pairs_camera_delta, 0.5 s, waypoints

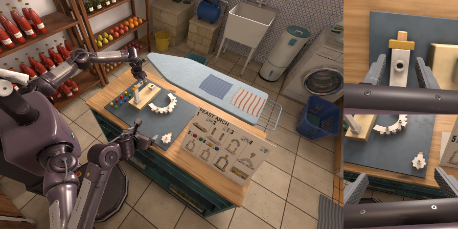R -129 89 774, 18 -13 98, 95 29 -13, 110. L -236 -262 1303, 6 43 90, 82 50 -29, 48. Base. Camera 968, 6 -58 -81

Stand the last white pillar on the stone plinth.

R: position x=+0 y=+0 z=+0 rotation rx=-0.1 ry=+0.0 rz=+0.0 | L: position x=-1 y=+12 z=+20 rotation rx=-0.5 ry=+0.0 rz=+0.0 | base forward=+0 left=+0 turn_left=+0.0
